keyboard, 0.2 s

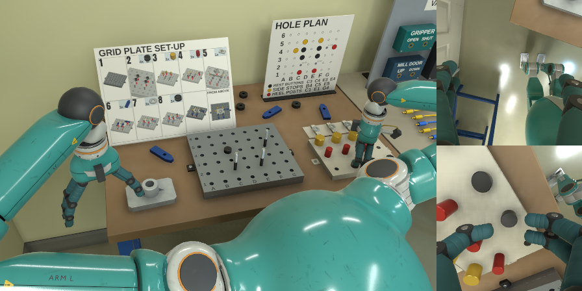R 437 742 821, 0 100 0, -26 0 -96, 35, tips 0 -27 129, 12 25 131, -12 25 131. L -214 598 508, 0 100 0, 87 1 49, 126, tips 0 75 145, 12 -74 147, -12 -74 147. Base. Camera 787, 2 65 76, 100 -3 0

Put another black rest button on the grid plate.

R> f1
